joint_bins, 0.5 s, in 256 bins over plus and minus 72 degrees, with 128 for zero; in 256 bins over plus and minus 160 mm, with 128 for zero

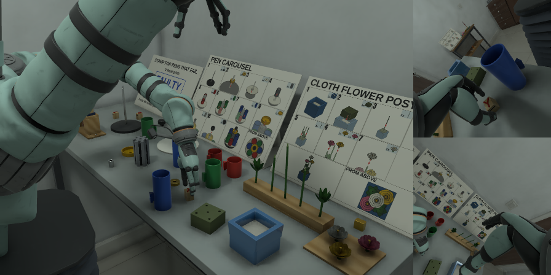R joints 145 60 -85 103 -112 106 -140, 452 -67 432, 0 0 -100, 100 0 0, 81, tips 13 -10 103, 18 89 104, 3 89 105. L joints 93 48 -93 100 -78 42 129, 458 16 32, 0 0 -100, 10 100 0, 24, tips 13 -14 105, 13 -64 106, 5 -37 62. Torso joints 195. Base. Camera 91 -744 530, 44 81 -39, 87 -49 -1

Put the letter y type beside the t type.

128 128 128 128 128 128 128 255 128 128 128 128 128 128 128 128 128 127 127 127 127 127 127 128 71 128 125 128 128 130 128 128 128 128 128 128 128 128
